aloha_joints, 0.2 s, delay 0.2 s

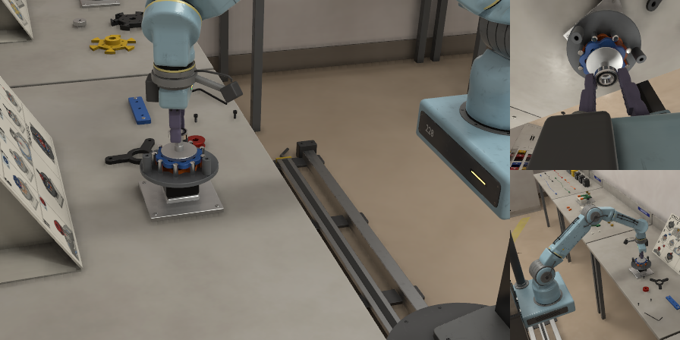R joints -10 51 -11 74 -8 66 -1, 684 40 129, 0 0 -100, -34 -94 0, 30. Torso joints 530. Base. Camera 921 1213 743, -26 -83 -49, -96 29 2
[-0.169, 0.884, -0.195, 1.292, -0.133, 1.153, -0.020, 0.42, 0.530, 0.000, 0.000, 0.000]

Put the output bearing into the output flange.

[-0.169, 0.894, -0.193, 1.298, -0.126, 1.134, -0.014, 0.31, 0.530, 0.000, 0.000, 0.000]
